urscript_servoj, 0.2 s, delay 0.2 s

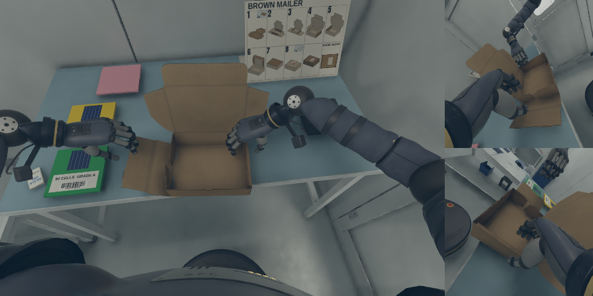R joints 53 29 -71 86 92 -64 -58, 473 -24 893, -2 5 -100, -21 98 5, 57, tips 15 10 124, 21 82 125, 4 83 125, -12 83 121, -27 85 109. L joints -22 56 18 116 105 -66 -62, 375 298 980, 13 -29 -95, -38 87 -32, 40, tips 15 -19 125, 21 -74 126, 4 -75 126, -12 -75 122, -27 -76 109. Torso joints 779. Base. Head 7 58. Camera 118 7 1475, 52 6 -85, 12 -99 0
servoj([0.9300, 0.5024, -1.2373, 1.5081, 1.6027, -1.1103, -1.0135]) # right
rq_move(103) # right
set_thumb([0.015, 0.010, 0.124]) # right
set_index([0.021, 0.082, 0.125]) # right
set_middle([0.004, 0.083, 0.125]) # right
set_ring([-0.012, 0.083, 0.121]) # right
set_little([-0.027, 0.085, 0.109]) # right
servoj([-0.3894, 0.9687, 0.3165, 2.0313, 1.8371, -1.1488, -1.0869]) # left
rq_move(149) # left
set_thumb([0.015, -0.019, 0.125]) # left
set_index([0.021, -0.074, 0.126]) # left
set_middle([0.004, -0.075, 0.126]) # left
set_ring([-0.012, -0.075, 0.122]) # left
set_little([-0.027, -0.076, 0.109]) # left
set_torso([0.779])
set_base([0.000, 0.000, 0.0000])
set_head([0.1188, 1.0185])

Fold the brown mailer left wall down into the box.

servoj([1.0232, 0.3606, -1.3745, 1.5662, 1.3236, -1.1603, -0.5950]) # right
set_index([0.021, 0.083, 0.125]) # right
set_middle([0.004, 0.082, 0.125]) # right
set_ring([-0.013, 0.084, 0.121]) # right
servoj([-0.3727, 0.9459, 0.4444, 1.7566, 2.0456, -1.3743, -1.3561]) # left
set_little([-0.027, -0.077, 0.109]) # left
set_base([0.000, 0.000, 0.0004])
